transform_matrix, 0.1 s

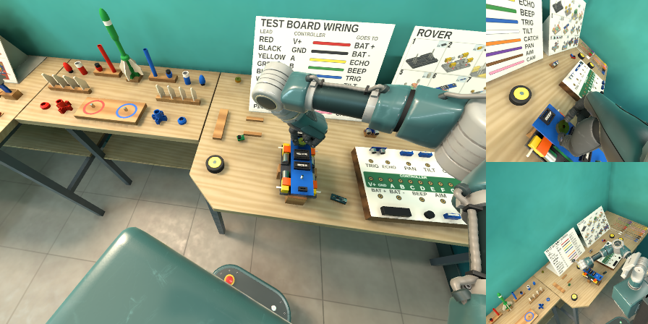R 508 57 878, 0 -1 -100, 50 -87 0, 9, tips 14 31 124, 15 64 125, 7 45 63, -10 43 56, -22 42 51. Base. Head 28 58. Camera 113 31 1351, 46 25 -85, 48 -88 0
matrix: 0.867 0.498 -0.004 0.508 0.498 -0.867 -0.008 0.057 -0.007 0.005 -1.000 0.878; gripper: 0.009; thumb: 0.014 0.031 0.124; index: 0.015 0.064 0.125; middle: 0.007 0.045 0.063; ring: -0.010 0.043 0.056; little: -0.022 0.042 0.051
base: 0.000 0.000 0.000
head: 0.496 1.017

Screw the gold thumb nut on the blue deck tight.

matrix: 0.867 0.498 -0.003 0.509 0.498 -0.867 -0.008 0.058 -0.006 0.005 -1.000 0.879; gripper: 0.000; thumb: 0.019 0.048 0.119; index: 0.018 0.047 0.120; ring: -0.011 0.042 0.056; little: -0.021 0.042 0.051
